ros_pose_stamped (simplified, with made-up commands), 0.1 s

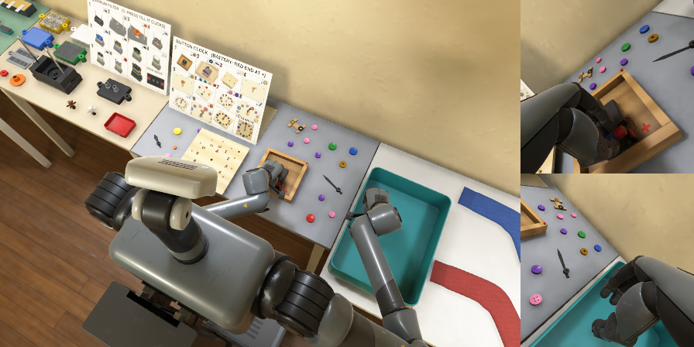R 489 -281 145, 0 0 -100, 97 25 0, 32, tips 17 23 123, 26 71 125, 6 71 124, -15 72 121. L 473 48 57, 0 0 -100, -100 -6 0, 8, tips 16 -32 123, 24 -57 124, 6 -57 124, -13 -42 57. Base. Camera -41 -221 1283, 38 24 -89, 48 -88 -4
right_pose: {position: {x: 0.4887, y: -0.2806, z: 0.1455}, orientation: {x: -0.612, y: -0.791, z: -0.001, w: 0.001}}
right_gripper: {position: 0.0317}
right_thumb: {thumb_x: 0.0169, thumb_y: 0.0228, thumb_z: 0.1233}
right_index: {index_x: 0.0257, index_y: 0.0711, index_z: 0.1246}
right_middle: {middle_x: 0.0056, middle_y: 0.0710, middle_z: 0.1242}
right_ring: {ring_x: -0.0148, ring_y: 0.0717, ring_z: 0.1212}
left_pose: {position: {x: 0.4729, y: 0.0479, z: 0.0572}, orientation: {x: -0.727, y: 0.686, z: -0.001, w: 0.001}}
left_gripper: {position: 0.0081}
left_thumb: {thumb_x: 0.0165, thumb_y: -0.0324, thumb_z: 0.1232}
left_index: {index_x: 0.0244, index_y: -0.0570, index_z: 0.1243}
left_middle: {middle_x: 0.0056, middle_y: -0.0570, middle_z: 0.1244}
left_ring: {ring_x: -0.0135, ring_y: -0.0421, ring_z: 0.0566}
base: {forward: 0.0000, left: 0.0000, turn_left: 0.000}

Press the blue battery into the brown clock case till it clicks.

right_pose: {position: {x: 0.4888, y: -0.2802, z: 0.1456}, orientation: {x: -0.612, y: -0.791, z: 0.000, w: 0.001}}
right_gripper: {position: 0.0318}
right_thumb: {thumb_x: 0.0171, thumb_y: 0.0229, thumb_z: 0.1234}
right_index: {index_x: 0.0257, index_y: 0.0713, index_z: 0.1246}
right_middle: {middle_x: 0.0056, middle_y: 0.0715, middle_z: 0.1243}
right_ring: {ring_x: -0.0149, ring_y: 0.0722, ring_z: 0.1212}
left_pose: {position: {x: 0.4752, y: 0.0481, z: 0.0440}, orientation: {x: -0.727, y: 0.687, z: -0.002, w: 0.001}}
left_gripper: {position: 0.0000}
left_thumb: {thumb_x: 0.0180, thumb_y: -0.0470, thumb_z: 0.1187}
left_index: {index_x: 0.0234, index_y: -0.0504, index_z: 0.1220}
left_middle: {middle_x: 0.0056, middle_y: -0.0509, middle_z: 0.1218}
left_ring: {ring_x: -0.0133, ring_y: -0.0417, ring_z: 0.0568}
